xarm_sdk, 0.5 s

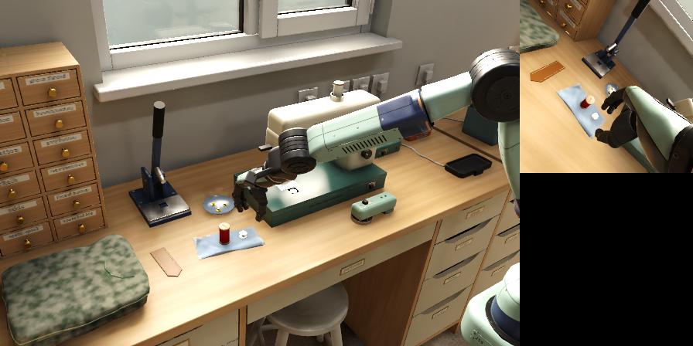R 426 -491 113, 0 0 -100, 21 -98 0, 39, tips 15 20 124, 24 74 125, 6 73 125, -10 40 63, -22 40 57. Camera 887 263 771, -46 -72 -53, -85 52 3
arm.set_servo_cartesian([426.4, -491.4, 113.2, 179.9, -0.1, 12.3])
arm.set_gripper_position(342)
arm.move_thumb(15.0, 19.8, 124.5)
arm.move_index(23.9, 73.7, 125.4)
arm.move_middle(6.4, 73.3, 125.4)
arm.move_ring(-10.2, 40.1, 62.6)
arm.move_little(-21.7, 39.7, 56.7)

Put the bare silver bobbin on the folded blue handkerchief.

arm.set_servo_cartesian([431.7, -447.0, 136.6, 180.1, 0.0, 12.3])
arm.set_gripper_position(346)
arm.move_thumb(15.1, 19.8, 124.5)
arm.move_index(23.8, 73.6, 125.4)
arm.move_middle(6.0, 73.4, 125.6)
arm.move_ring(-10.2, 40.1, 65.6)
arm.move_little(-21.0, 39.6, 59.1)
